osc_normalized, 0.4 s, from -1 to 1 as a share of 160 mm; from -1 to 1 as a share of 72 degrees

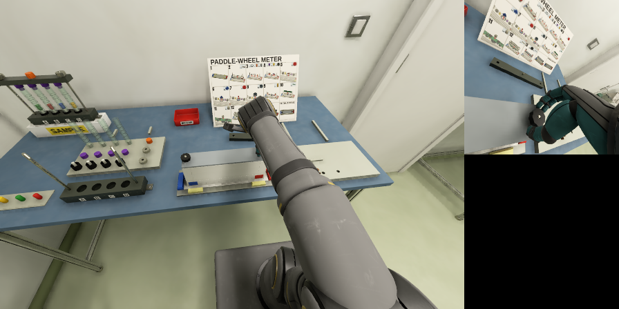R 391 8 139, -1 0 -100, 77 -63 -1, 36, tips 12 16 104, 20 63 105, 5 65 105. Base. Head -7 47. Camera 18 150 529, 68 -8 -73, -12 -99 0

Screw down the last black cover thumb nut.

[-0.002, -0.002, 0.002, 0.004, 0.002, 0.654, 0.11, 0.000, 0.000, 0.000, 0.000, 0.000, 0.000, 0.000, 0.000, 0.000, 0.000, 0.000, 0.000, 0.000, 0.000]
